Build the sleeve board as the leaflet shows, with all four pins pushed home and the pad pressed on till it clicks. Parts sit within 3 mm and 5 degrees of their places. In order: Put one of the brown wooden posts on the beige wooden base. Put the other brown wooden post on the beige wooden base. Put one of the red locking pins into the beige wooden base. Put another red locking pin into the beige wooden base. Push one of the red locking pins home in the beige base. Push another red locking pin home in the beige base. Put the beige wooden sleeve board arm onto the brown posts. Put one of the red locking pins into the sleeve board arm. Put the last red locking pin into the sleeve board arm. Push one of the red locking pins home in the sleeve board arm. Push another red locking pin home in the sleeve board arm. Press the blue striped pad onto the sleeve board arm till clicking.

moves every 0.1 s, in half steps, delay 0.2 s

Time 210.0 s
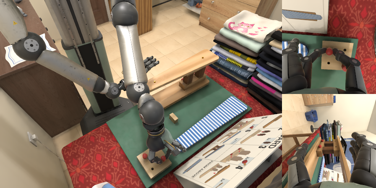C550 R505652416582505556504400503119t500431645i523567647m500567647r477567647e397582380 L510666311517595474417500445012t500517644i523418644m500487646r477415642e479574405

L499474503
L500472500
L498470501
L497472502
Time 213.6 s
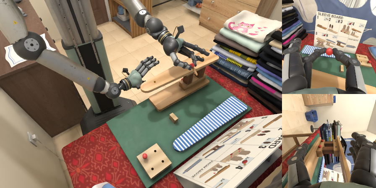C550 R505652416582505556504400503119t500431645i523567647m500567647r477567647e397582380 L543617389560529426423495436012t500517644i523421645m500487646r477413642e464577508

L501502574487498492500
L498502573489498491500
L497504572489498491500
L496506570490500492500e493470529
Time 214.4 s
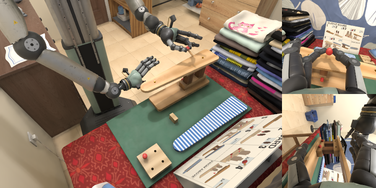C550 R505652416582505556504400503119t500431645i523567647m500567647r477567647e397582380 L543619419563509423424493436012t500517644i523421645m500487646r477413642e458564522

L486508533487502492500
L487512528488502493500
L486518526489502495500
L486524526489502495500
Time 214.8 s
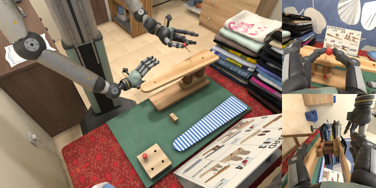C550 R505652416582505556504400503119t500431645i523567647m500567647r477567647e397582380 L541621426562499422422491438012t500517644i523421645m500487646r477413642e457563522

L488530525489502495500
L487534520491502497500
L488534518491500497500
L491536516491500497500
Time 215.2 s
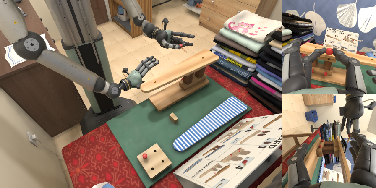C550 R505652416582505556504400503119t500431645i523567647m500567647r477567647e397582380 L538628432561491421421489440012t500517644i523421645m500487646r477413641e456567518

L492536513491502497500
L493534507491502497500
L497532502491502497500
L496532498492502498500
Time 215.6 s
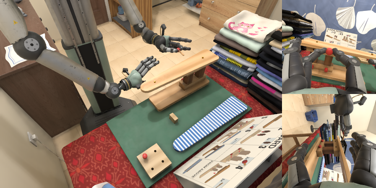C550 R505652416582505556504400503119t500431645i523567647m500567647r477567647e397582380 L537635434560484422420487441012t500517644i523421645m500487646r477413641e458572512

L495530496492500498500
L496530493492500498500
L496526491492502498500
L499518491492502496500
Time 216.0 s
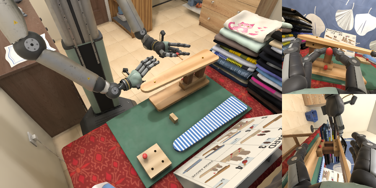C550 R505652416582505556504400503119t500431645i523567647m500567647r477567647e397582380 L536642433559478423419484443012t500517644i523421645m500487646r477413641e461579504

L502512492492500496500
L505508489493500497500
L504504488494502499500
L505500489
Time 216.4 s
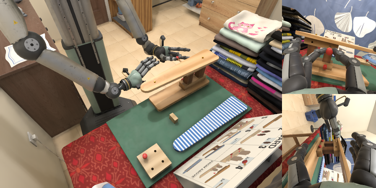C550 R505652416582505556504400503119t500431645i523567647m500567647r477567647e397582380 L537645431558472424418483445012t500517644i523421645m500487646r477413641e464583497

L503500493499500498500
L501500497
hold
hold
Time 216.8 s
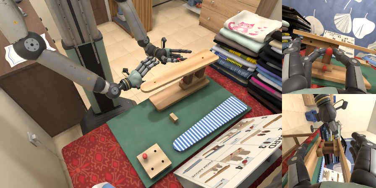C550 R505652416582505556504400503119t500431645i523567647m500567647r477567647e397582380 L538646429557470424418483445012t500517644i523421645m500487646r477413641e466584495

hold
hold
L496496501
hold
L496498501
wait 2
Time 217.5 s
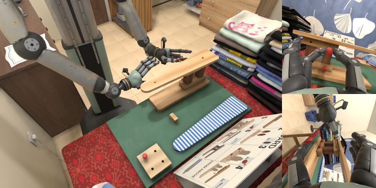C550 R505652416582505556504400503119t500431645i523567647m500567647r477567647e397582380 L538645429557470424418483445012t500517644i523421645m500487646r477413641e466584496

L497498499498500501500
L499498496496500505500
L502498492494500509500
L503498491494500509500
L503498491
L503496491
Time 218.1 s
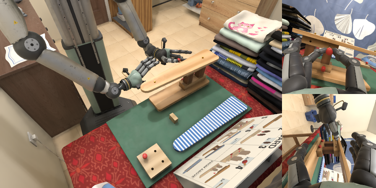C550 R505652416582505556504400503119t500431645i523567647m500567647r477567647e397582380 L539645428559471425419477446012t500517644i523421645m500487646r477413641e465585494

L503496491500500500500
L503498493
L503498493
L501498494
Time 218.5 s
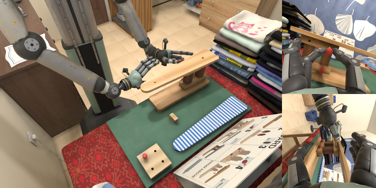C550 R505652416582505556504400503119t500431645i523567647m500567647r477567647e397582380 L540645426559471425419476446012t500517644i523421645m500487646r477413641e466585494

L501498494
L502498496
L502498496
L501498494
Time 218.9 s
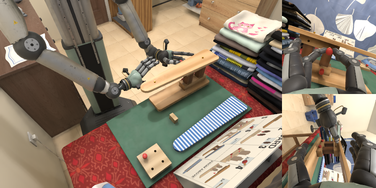C550 R505652416582505556504400503119t500431645i523567647m500567647r477567647e397582380 L541645424559471425419476446012t500517644i523421645m500487646r477413641e466585493

L501498494
L501498494
L502498492
L502498492
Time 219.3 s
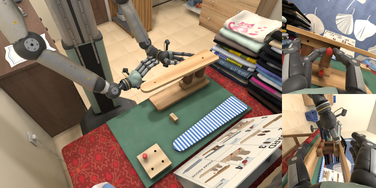C550 R505652416582505556504400503119t500431645i523567647m500567647r477567647e397582380 L542645423559471425419476446012t500517644i523421645m500487646r477413641e467586492

L503498493
L503498493
L501498494
L501498494
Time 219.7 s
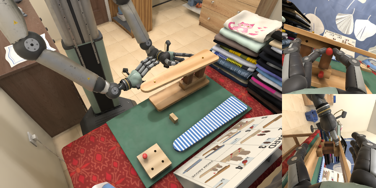C550 R505652416582505556504400503119t500431645i523567647m500567647r477567647e397582380 L543645421559471425419476446012t500517644i523421645m500487646r477413641e468586491

L501498494
L501498494
L499498496
L501498497
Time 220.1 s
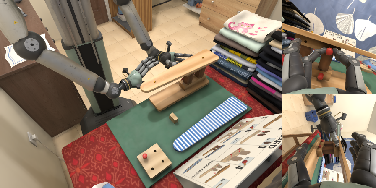C550 R505652416582505556504400503119t500431645i523567647m500567647r477567647e397582380 L544645420559471425419476446012t500517644i523421645m500487646r477413641e468587490

L501498497
L501498497
hold
L497498499
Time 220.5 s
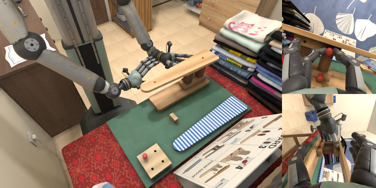C550 R505652416582505556504400503119t500431645i523567647m500567647r477567647e397582380 L544645419559471425419476446012t500517644i523421645m500487646r477413641e469587490

hold
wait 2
L499498498
hold
L499498498
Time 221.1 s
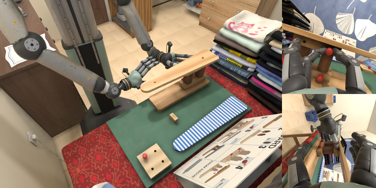C550 R505652416582505556504400503119t500431645i523567647m500567647r477567647e397582380 L544645418559471425419476446012t500517644i523421645m500487646r477413641e469587490

L501498497
hold
hold
L499498498
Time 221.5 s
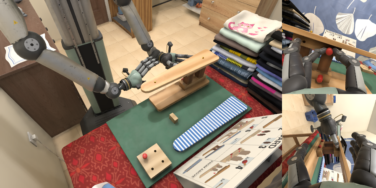C550 R505652416582505556504400503119t500431645i523567647m500567647r477567647e397582380 L545645418559471425419476446012t500517644i523421645m500487646r477413641e469587490

hold
L501498497
hold
L497498502
hold
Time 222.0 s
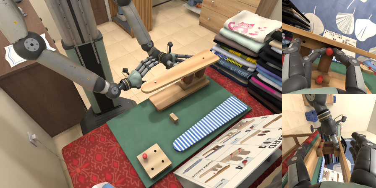C550 R505652416582505556504400503119t500431645i523567647m500567647r477567647e397582380 L545645417559471425419476446012t500517644i523421645m500487646r477413641e469587489

hold
hold
hold
hold
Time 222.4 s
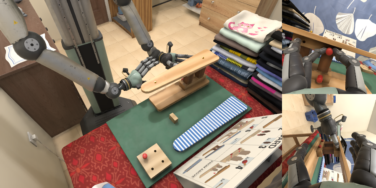C550 R505652416582505556504400503119t500431645i523567647m500567647r477567647e397582380 L545645418559471425419476446012t500517644i523421645m500487646r477413641e469587490

Lt500484493m500523488r500499499
Lt500494498m500508497r500499500
Lt500501500m500500501
Lm500499500r500499499
Lt500501500
Lt500501500m500500499r500501501
Lt500503500m500498499r500502502
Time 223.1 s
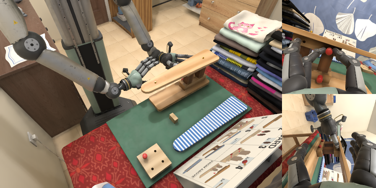C550 R505652416582505556504400503119t500431645i523567647m500567647r477567647e397582380 L545645418559471425419476446016t500518644i523421645m500484647r477414641e469587490

Lt500508500i500492496m500493499r500495497
Lt500509500i500487492m500492500r500491494
Lt500509500i500488493m500495500r500489492
Lt500507501i500490493m500498501r500494495
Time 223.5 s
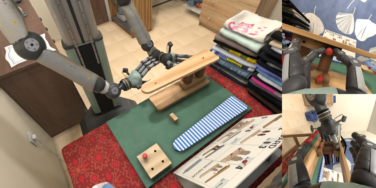C550 R505652416582505556504400503119t500431645i523567647m500567647r477567647e397582380 L545645418559471425419476446023t500522644i523416643m500481646r477412641e469587490

Lt500505501i500490493r500496497
Li500492493r500496496
Li500492493
L497498502i500493494
